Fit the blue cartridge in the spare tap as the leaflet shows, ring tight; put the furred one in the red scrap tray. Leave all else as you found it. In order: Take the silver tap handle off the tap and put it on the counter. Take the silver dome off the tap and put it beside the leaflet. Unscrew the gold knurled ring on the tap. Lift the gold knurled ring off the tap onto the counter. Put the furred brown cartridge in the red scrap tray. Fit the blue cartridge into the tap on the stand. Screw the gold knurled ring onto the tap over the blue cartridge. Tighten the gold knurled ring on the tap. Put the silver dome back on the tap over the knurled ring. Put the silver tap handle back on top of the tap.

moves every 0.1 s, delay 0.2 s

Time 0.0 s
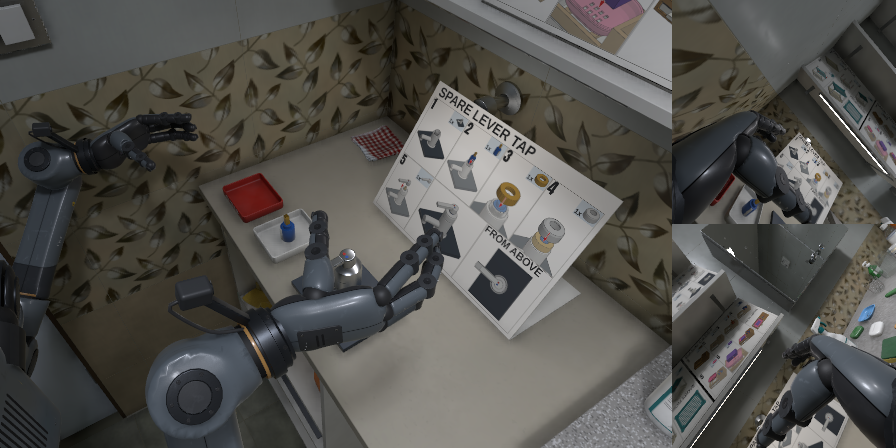C546 R510590334533492594594498467096t517487622i529606624m506607625r482607621e479666245 L426630427593498463464508407096t517513622i529394624m506393625r482393621e358690355

hold
R500498500 L500498500
R500494500e500494500 L500494500e500494500
R500488500e500487499 L500488500e500487499
R500482499e500482499 L500482499e500482499
R500477499e501479502 L500477499e499480501
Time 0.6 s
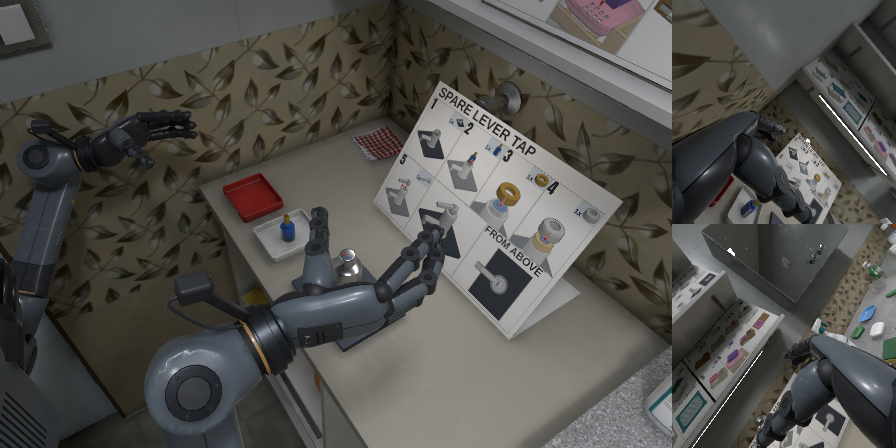C546 R510587334533492594594498467096t517487622i529606624m506607625r482607621e479663245 L426627427593498463464508407096t517513622i529394624m506393625r482393621e358687355

R500474500e501477504 L500474500e499478504
R500477500e501478502 L500477500e500479502
R499480500e500480499 L500480500e500480500
R500481500e500481499 L500480500e500480499
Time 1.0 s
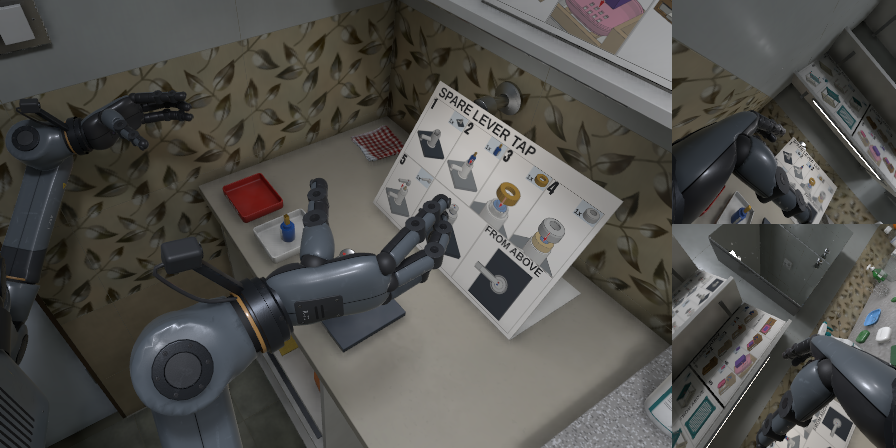C546 R510576334533492594594498467096t517487622i529606624m506607625r482607621e479654246 L426617427593498463464508407096t517513622i529394624m506393625r482393621e358678356

R500480499e500480500 L500480500e500480499
R500480499e500480500 L500480500e500480500
R500480500e500480500 L500480500e500480500
R500480500e500480500 L499480500e500480500
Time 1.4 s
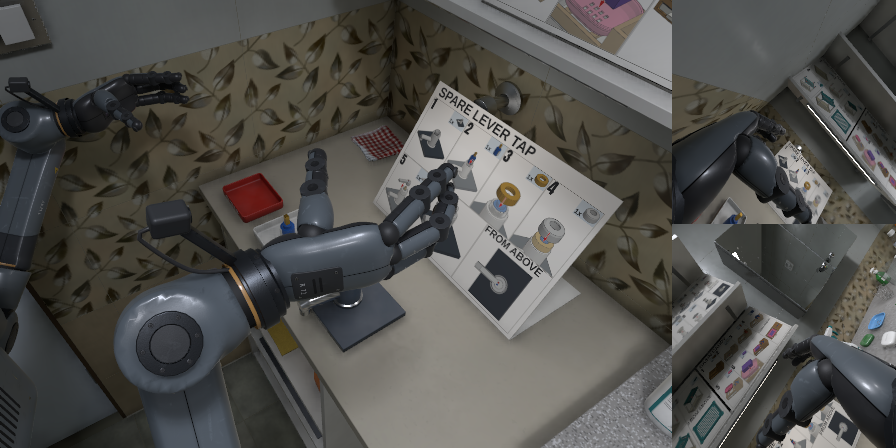C546 R510567334533492594594498467096t517487622i529606624m506607625r482607621e479645245 L426608427593498463464508407096t517513622i529394624m506393625r482393621e358669356

R500480500e500480500 L499480499e500480499
R500479500e500480500 L500479499e500480500
R500481500e499481500 L500481500e501480499
R500480500e500480500 L500480500e501480500
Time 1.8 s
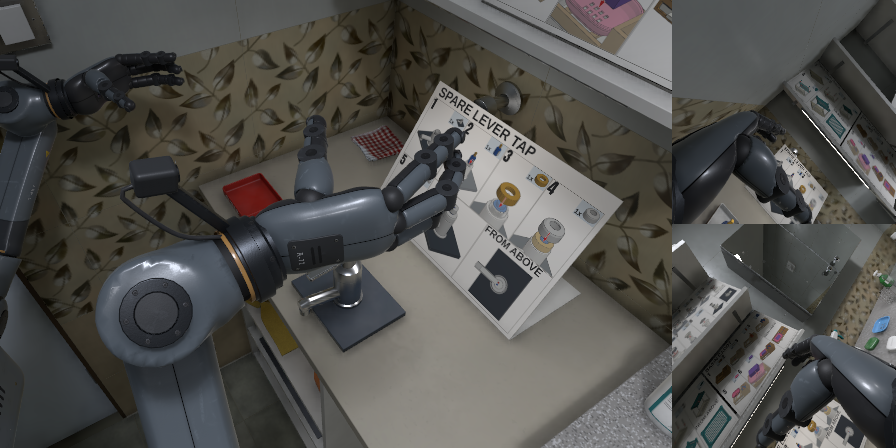C546 R510558334533492594594498467096t517487622i529606624m506607625r482607621e479636246 L426599427593498463464508407096t517513622i529394624m506393625r482393621e358660356

R500480500e500480500 L500480500e500480500
R500482499e499481499 L500482500e500480499
R500487499e498484496 L500486500e502482496
R500492500e498490497 L500492500e502489496
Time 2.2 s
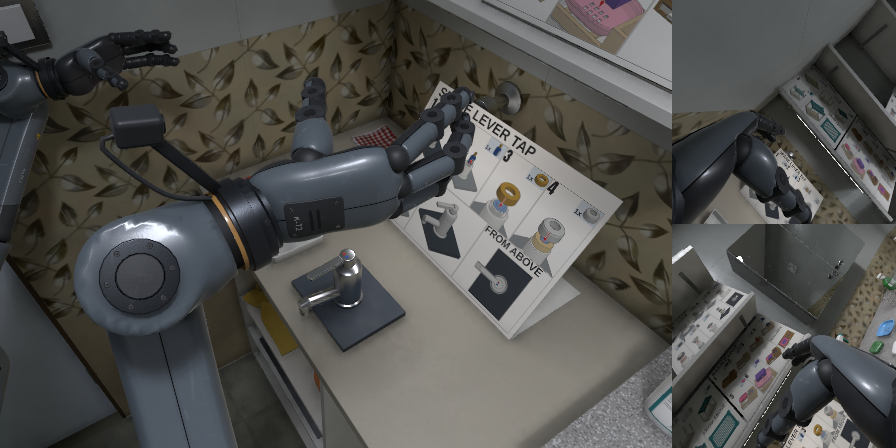C546 R510550334533492594594498467096t517487622i529606624m506607625r482607621e479627245 L426590427593498463464508407096t517513622i529394624m506393625r482393621e358651355

R500497500e500497499
hold
hold
hold
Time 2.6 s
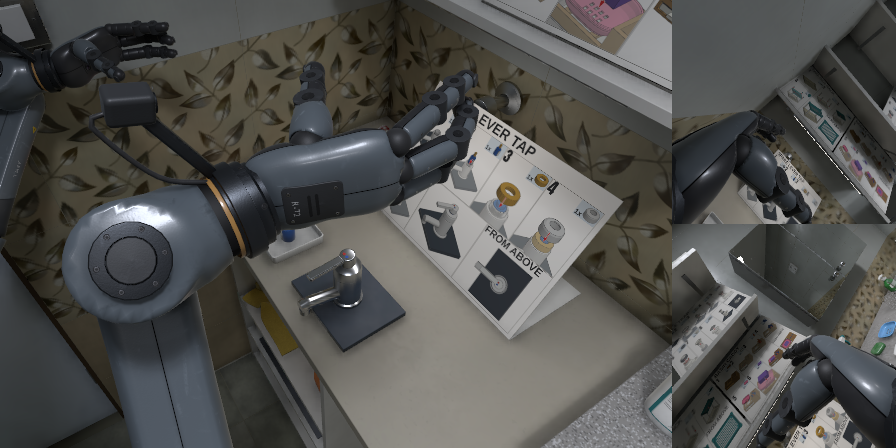C546 R510548334533492594594498467096t517487622i529606624m506607625r482607621e479625244 L426589427593498463464508407096t517513622i529394624m506393625r482393621e358648355

L500499499
hold
Lr501507501
Lr503532498
Lr505560475
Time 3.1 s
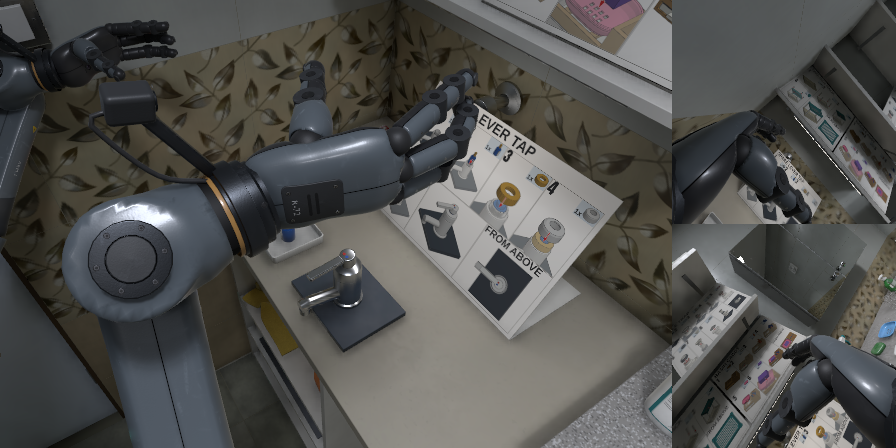C546 R510548334533492594594498467096t517487622i529606624m506607625r482607621e479624245 L426588427593498463464508407096t517513622i529394624m506393625r482393621e358648355

Lr504555450
Lr502529455
hold
Lr500501493
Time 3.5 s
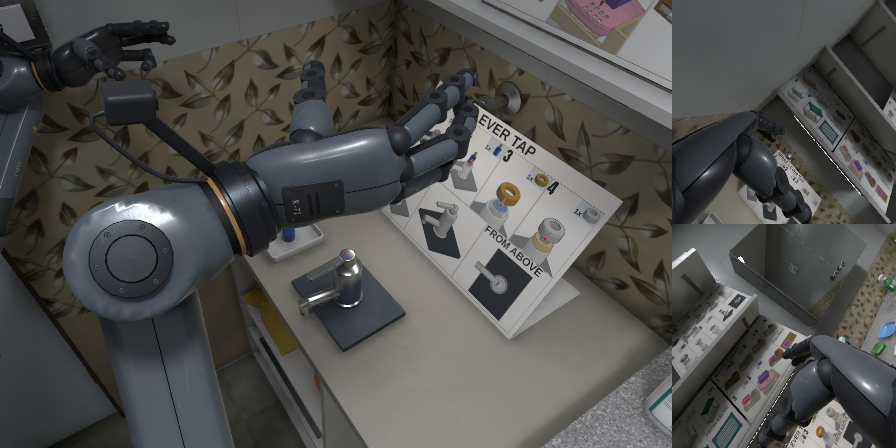C546 R510548334533492594594498467096t517487622i529606624m506607625r482607621e479624245 L426588427593498463464508407096t517513622i529394624m506393625r487459584e358648355

Lr500500495
Lr500499496
L501497500499500499500
L503493500497500497500e498498501
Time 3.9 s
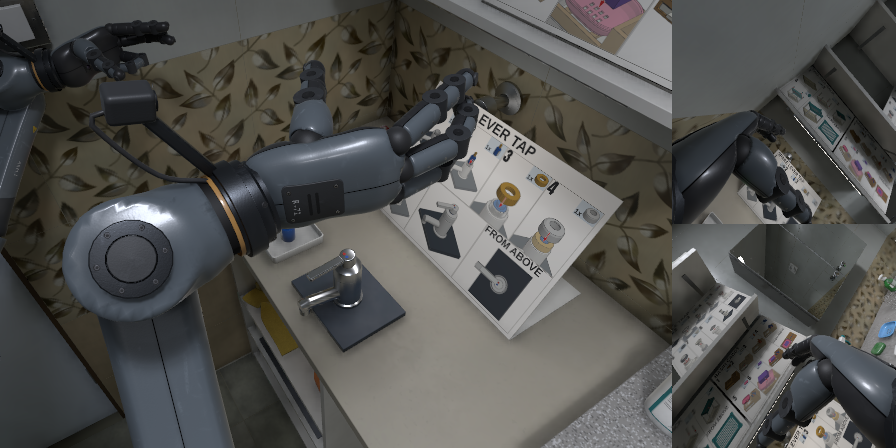C546 R510548334533492594594498467096t517487622i529606624m506607625r482607621e479624245 L426588427593498463464508407096t517513622i529394624m506393625r487460568e358648355

L505488499495500494500e495497501
L506483499493500492500e494497502
L507478499490500490500e493496504
L509475499487501488500e492494504
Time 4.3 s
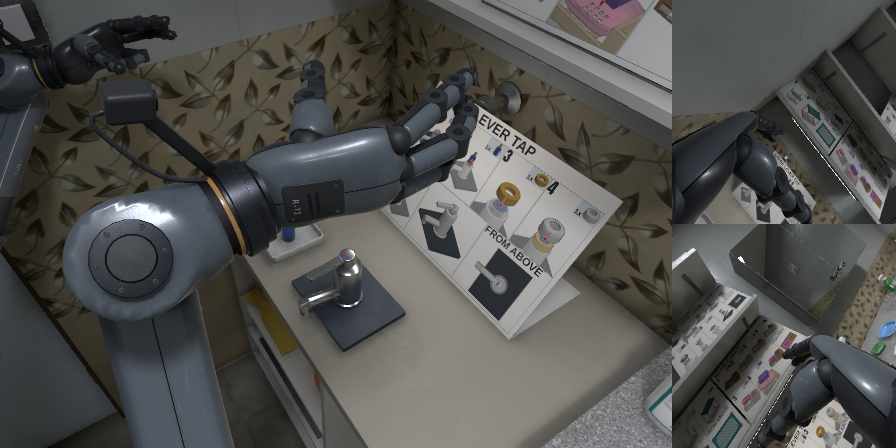C546 R510548334533492594594498467096t517487622i529606624m506607625r482607621e479624245 L428584427593490464464505407096t517513622i529394623m506393625r487460567e357647355

L509473499484502485500e490493504
L509472499480503483500e489493504
L510471499477504481500e488492505
L510473500474505480500e487491506
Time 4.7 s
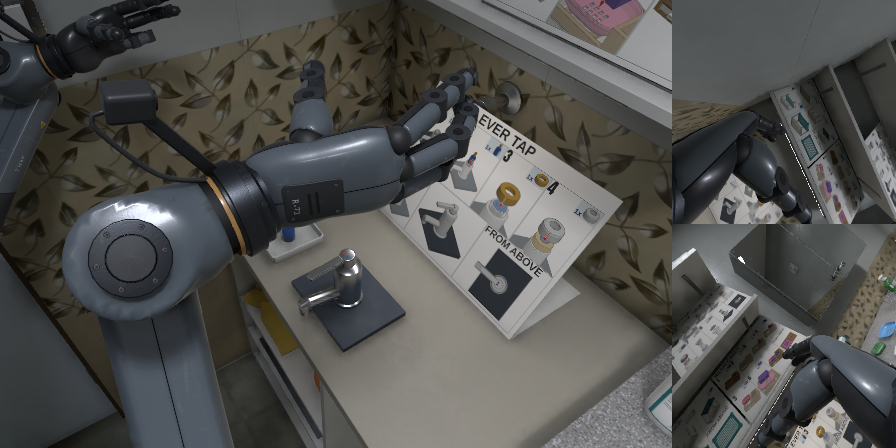C546 R510548334533492594594498467096t517487622i529606624m506607625r482607621e479624244 L431572427587464467462492408096t517513622i529394623m506393625r487460567e352644358

L509477501470507479500e487490506
L508483504466508477500e486488506
L507490507462508477500
L507500510459508477500
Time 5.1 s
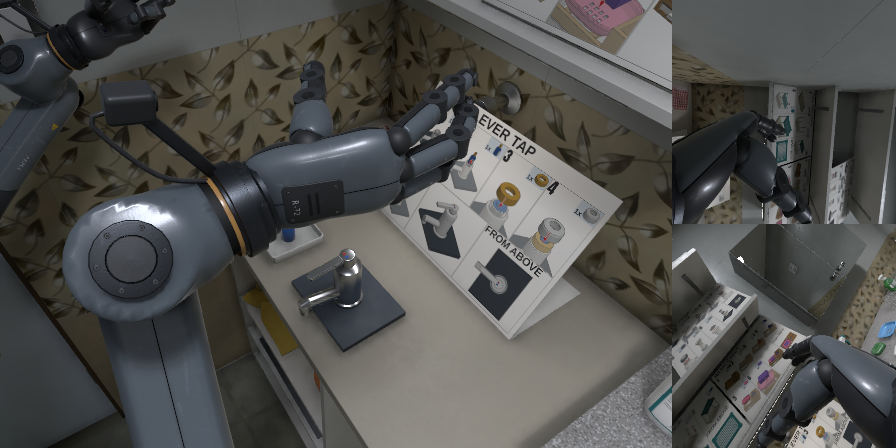C546 R510548334533492594594498467096t517487622i529606624m506607625r482607621e479624245 L435559428568428483447469421096t517513622i529394623m506393625r487460567e346639361

L508511512456508477500
L508523513454507477500
L507535513452504478500e485482507
L506547510450501480500e483479508
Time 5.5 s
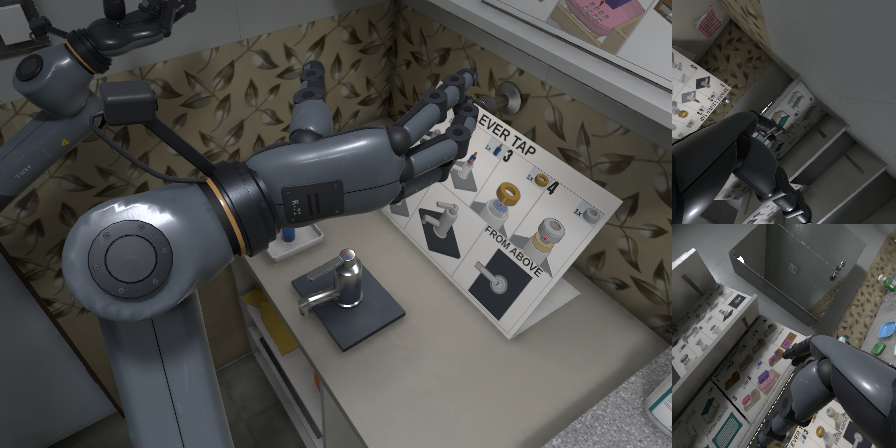C546 R510548334533492594594498467096t517487622i529606624m506607625r482607621e479624245 L438561435539413530425451456096t517513622i529394623m506393625r487460567e340633363

L504558505449498481500e484479509
L509566498452497485500e494488509
L526565492456501488500e512505514
L544558484457507489500e528516519
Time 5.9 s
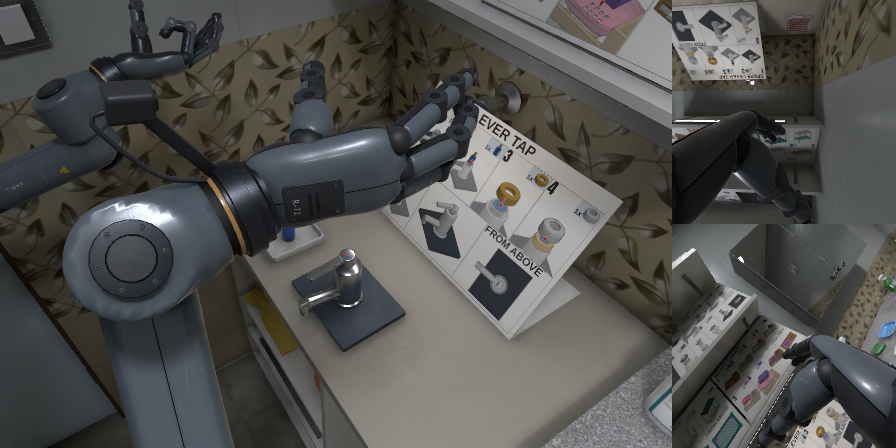C546 R510548334533492594594498467096t517487622i529606624m506607625r482607621e479624245 L439585440516450585410458492096t517513622i529394623m506393625r487460567e335627366

L553552474458510492500e535518520
L555547463461512496500e536515519
L552542453464513499500e535512518
L546536445467514502500e533510516
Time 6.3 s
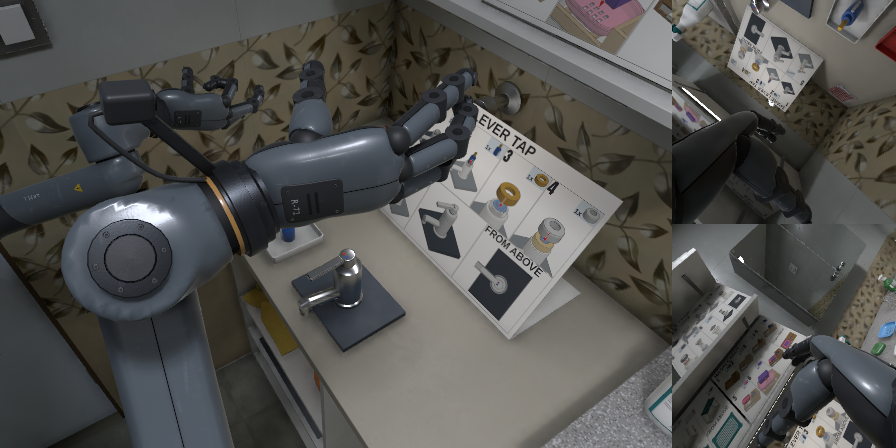C546 R510548334533492594594498467096t517487622i529606624m506607625r482607621e479624245 L459613431522508597406476523096t517513622i529394623m506393625r487460567e350634374

L540529442471515505500e531507514
L533524442475515507500e529504513
L525519444479515508500e526503511
L518514450483514507500
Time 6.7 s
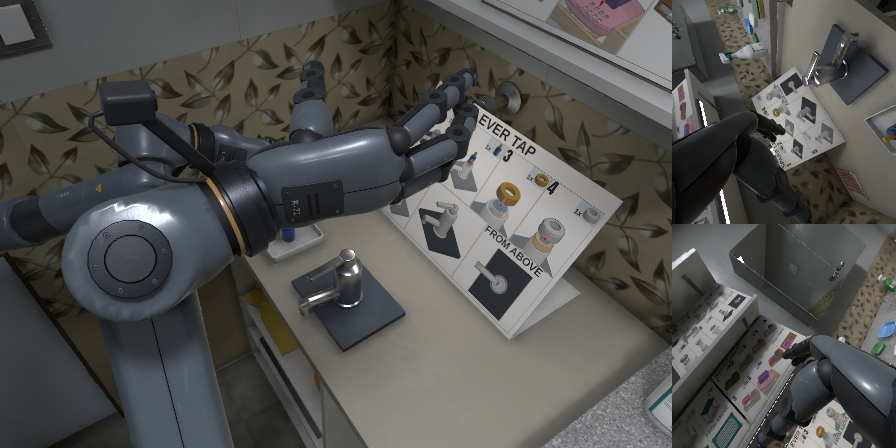C546 R510548334533492594594498467096t517487622i529606624m506607625r482607621e479624244 L479630406538552576414489550096t517513622i529394623m506393625r487460567e364638380

L512507460485510506500
L508502471487506504500
L505499479490504503500e511499506
L503499485492502502500e508498506
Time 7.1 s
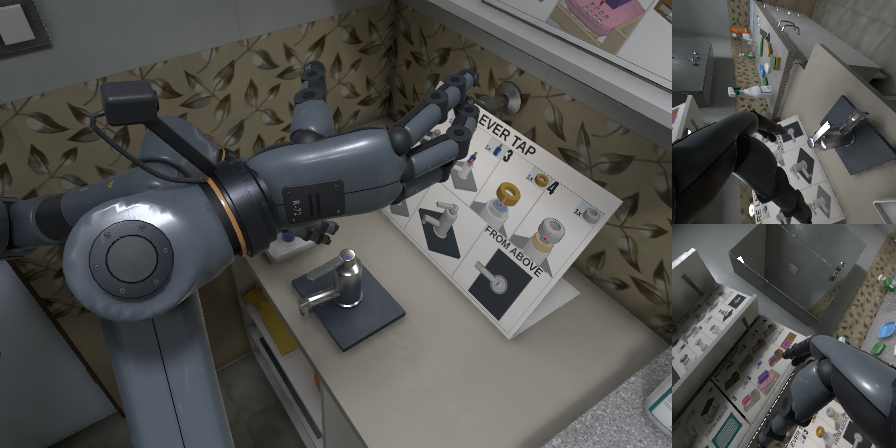C546 R510548334533492594594498467096t517487622i529606624m506607625r482607621e479624245 L487636385543573554425496566096t517513622i529394623m506393625r487460567e373639383

L501499492495501501500e504499502
L500500497498501501500
hold
hold
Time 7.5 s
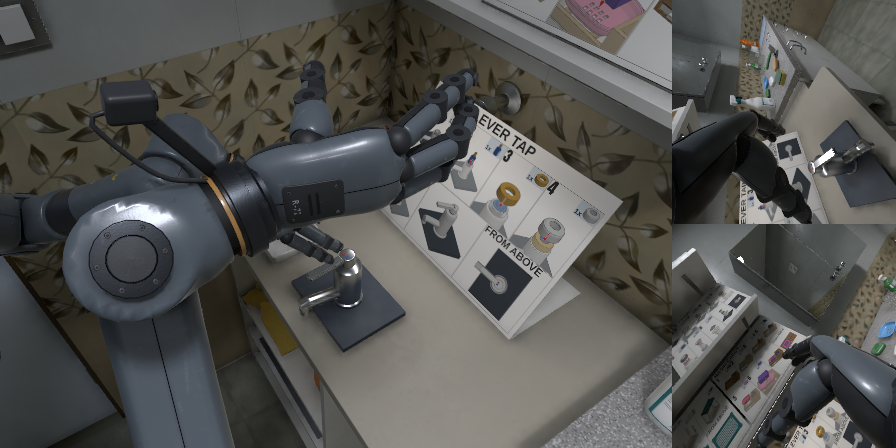C546 R510548334533492594594498467096t517487622i529606624m506607625r482607621e479624245 L488636379542579545427500569096t517513622i529394623m506393625r487460567e375638385

L514500509496501504500t500498501i500501501m500502500
L528503517492503509500t500493502i499507501m500507500
L538510524488504513500t500489502i499512501m500512500
L540518526486505515500t500490501i499514501m500512500
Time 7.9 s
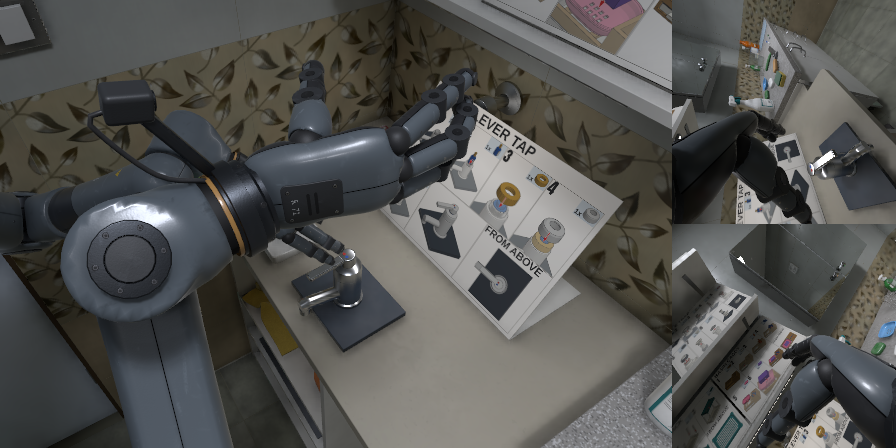C546 R510548334533492594594497467096t517487622i529606624m506607625r482607621e479624245 L492636381539583541428500570096t517512622i529396624m506394625r487460567e383636389

L528522518488504512500t500488500i499512500m500512500
L513523508491503507500t500490500i499511500m500512500
L503515502495501503500t500490500i499509500m500512500
L499504500499500501500t500496500i500504500m500505500
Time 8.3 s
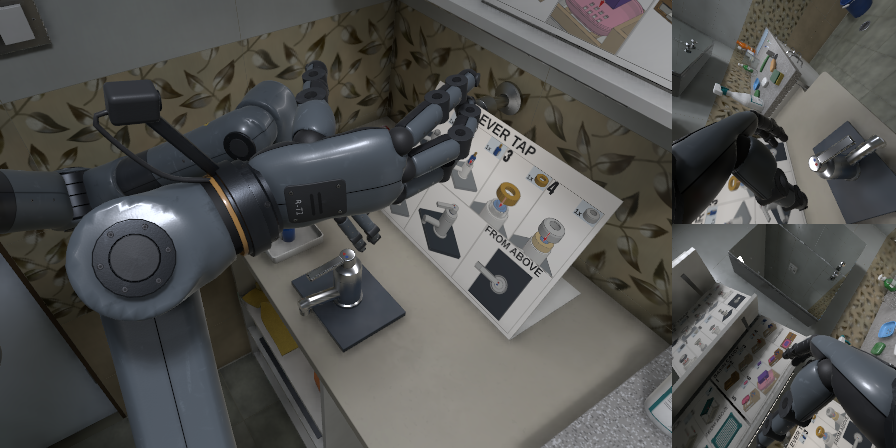C546 R511548334533492594594498467096t517487622i529606624m506607625r482607621e479624245 L505645389524595522433499574069t517497624i527413625m506410625r487460567e399632392

Lt500497500i500503500m500504500
Lt500497500
hold
L500500500t500497500
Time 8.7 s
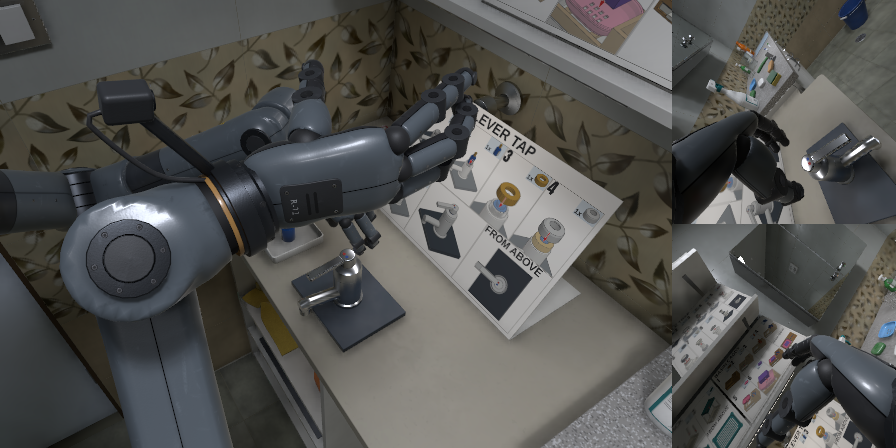C546 R510548334533492594594498467096t517487622i529606624m506607625r482607621e479624245 L505648389522596519434500575054t517490624i527419625m506419625r487460567e399632392

Lt500496500i500503500m500503500r500500499
Lt500499500i500500499m500500499
L500502500t500499500i500502500m500502500
L499512499500499500500t499496500i500505500m500505500e497507494
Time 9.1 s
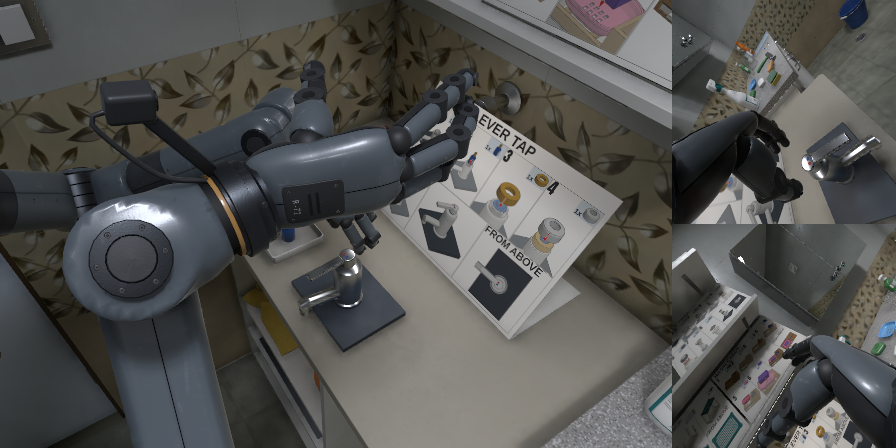C546 R510548334533492594594498467096t517487622i529606624m506607625r482607621e479624245 L505648389522596520434500575048t517486624i526421625m506421625r487460567e399632392

L498523497499498499500m500504500r500500501
L498527497t500495500i500505500m500505500
L498526497500499499500t500495500i500505500m500505500
L499516498t500495499i500505500
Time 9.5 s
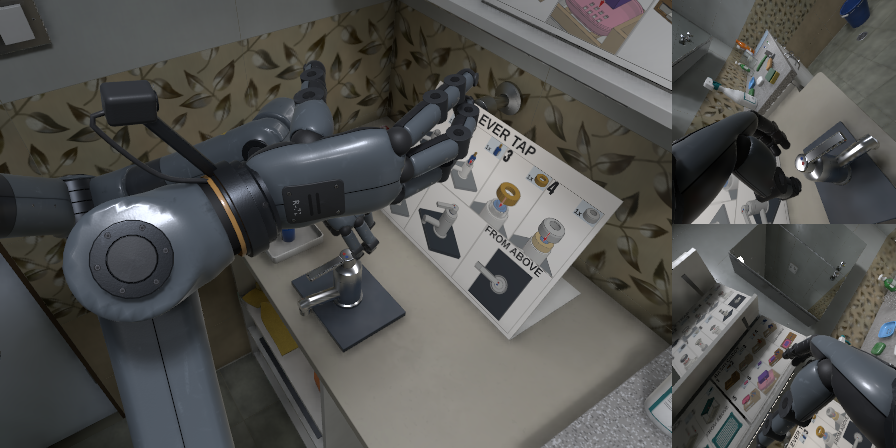C546 R510548334533492594594498467096t517487622i529606624m506607625r482607621e479624245 L505655388522596519432501574041t517483624i526426625m506425624r487460567e396636389

L500505499500499500500t500495500i500505500m500505500
L500500500t500495500i500505500m500505500
Lt500496500i500505500m500505500
Lt500495500i500503500m500505500
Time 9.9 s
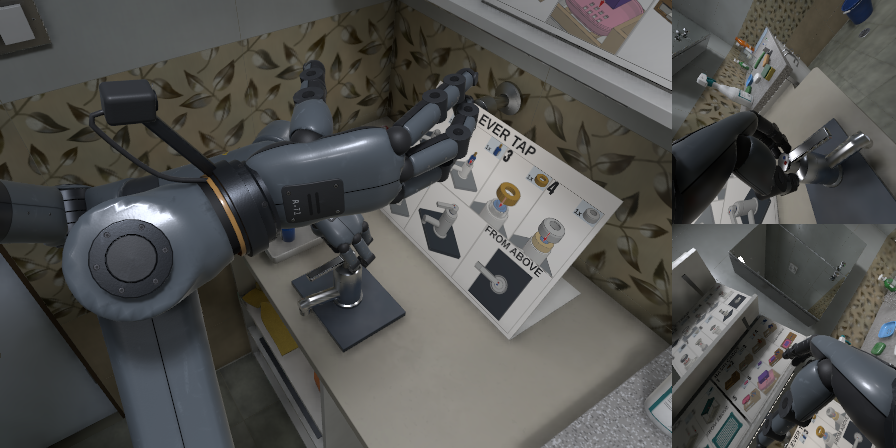C546 R510548334533492594594498467096t517487622i529606624m506607625r482607621e479624245 L505660388523595519431502573029t517477624i525432625m506431624r487460567e395637388

Lt500499500i500500499m500505500
Lt500496499i500503499m500501499r500500499
Lt501489497i499507498m500504498r500500497
Lt501487496i499508498m500505497
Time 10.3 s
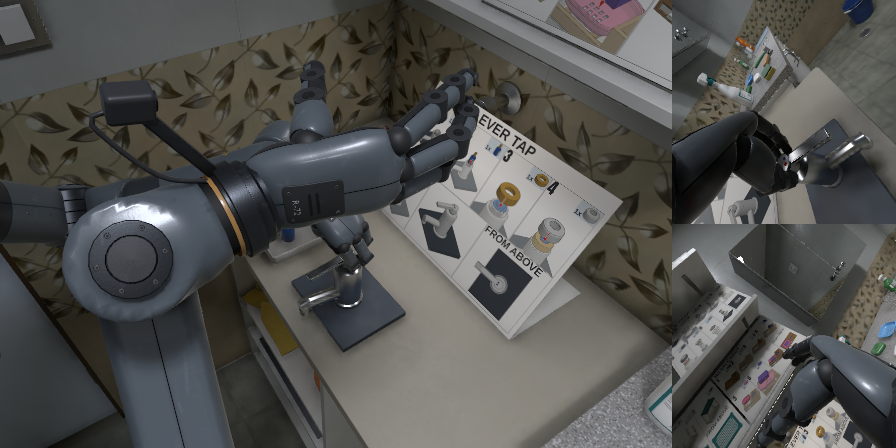C546 R510548334533492594594498467096t517487622i529606624m506607625r482607621e479624245 L505660388523595519431502573023t517475624i525434624m506435625r487460567e395637388

Lt501488497r500500497
Lt501488497i499508498m500506498r500500497
Lt501487497r500500497
L500497500r500500497
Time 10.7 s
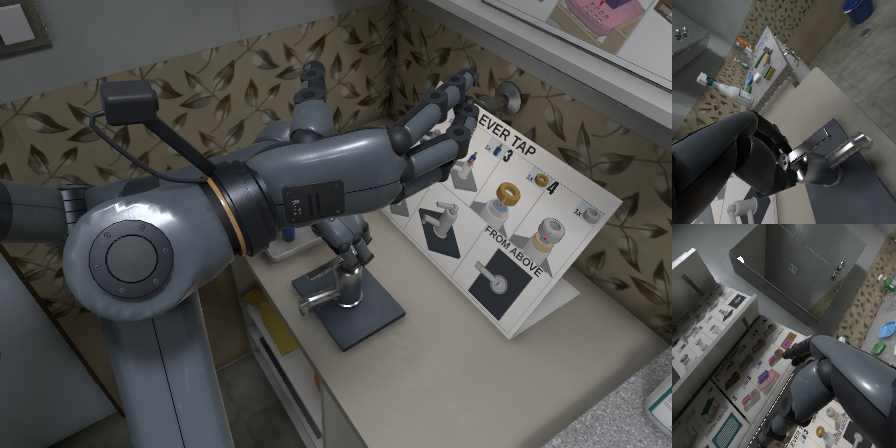C546 R510548334533492594594498467096t517487622i529606624m506607625r482607621e479624245 L505661388522596519431501573021t517473623i525435624m506435624r487460563e395637388

L500488500i499508498r500500497
L500479499m500507497
L504477493t501485496i499509498r500499497
L510480484501500499500t502484496
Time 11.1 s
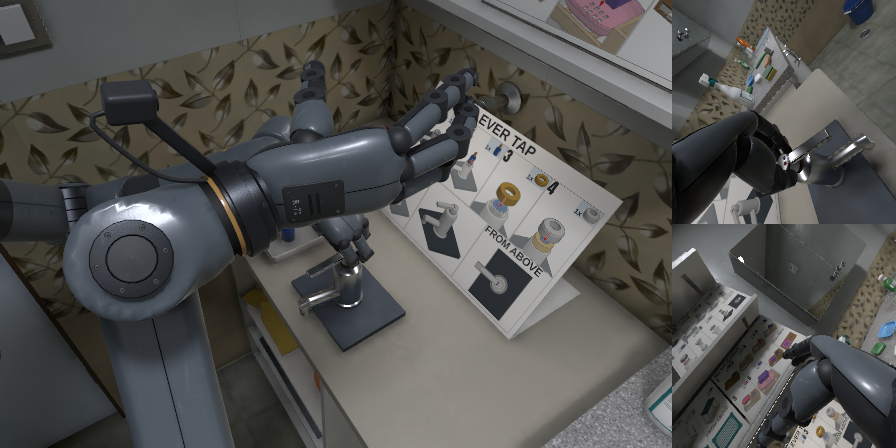C546 R510548334533492594594498467096t517487622i529606624m506607625r482607621e479624245 L505656388523595519431502573021t517473623i525435624m506436624r487460559e396636389

L519492469i499509498
L526504457501500499500t502483495i499510497m500508497r500499499
L528519455502500498500
L526532459
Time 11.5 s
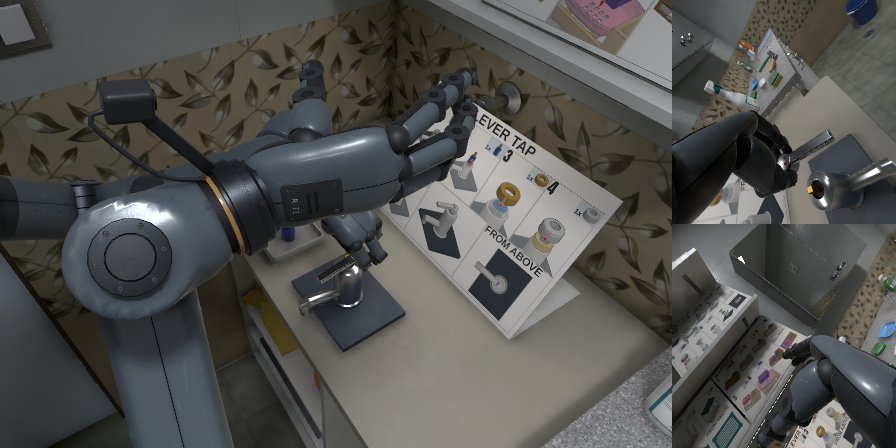C546 R510548334533492594594498467096t517487622i529606624m506607625r482607621e479624245 L512652375523595521431501573021t517473623i525435625m506436624r487458557e404636387

L520543467501500498500r500499500e509515476
L515550475501500497500
L509552483
L505550491501501498500
